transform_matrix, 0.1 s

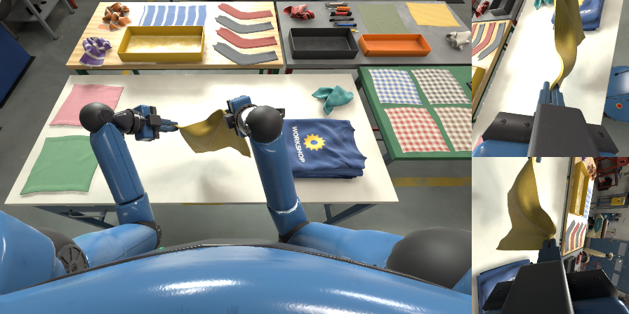R 512 13 1170, 69 31 -66, 59 28 76, 3. L 513 206 1096, 42 -56 -72, -90 -14 -41, 6. Base. Head 0 62. Camera 95 0 1666, 47 0 -88, 0 -100 0
right matrix: -0.413 0.594 0.690 0.512 0.911 0.276 0.308 0.013 -0.007 0.755 -0.655 1.170; gripper: 0.003
left matrix: -0.132 -0.900 0.416 0.513 -0.818 -0.138 -0.558 0.206 0.560 -0.414 -0.718 1.096; gripper: 0.006
base: 0.000 0.000 0.000
head: 0.000 1.078

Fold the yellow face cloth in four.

right matrix: -0.340 0.646 0.683 0.504 0.940 0.214 0.266 0.015 0.025 0.732 -0.680 1.158; gripper: 0.000
left matrix: -0.121 -0.871 0.476 0.506 -0.881 -0.127 -0.455 0.221 0.457 -0.475 -0.752 1.103; gripper: 0.000
